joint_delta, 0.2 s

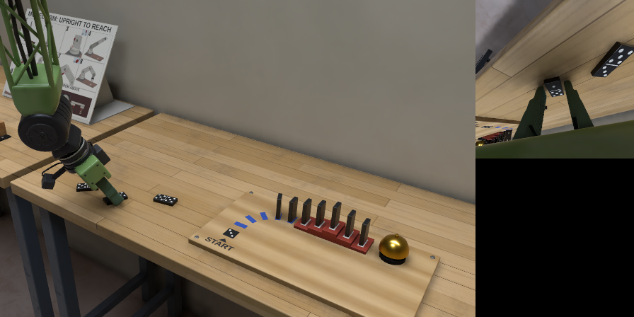R joints -9 52 113 -89 26 149, 851 20 5, 28 -39 -88, 81 58 0, 33. Torso joints 687. Base. Camera -56 -223 579, 89 -2 -46, -1 -100 2

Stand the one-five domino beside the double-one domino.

R501500501494499501481 B500500500
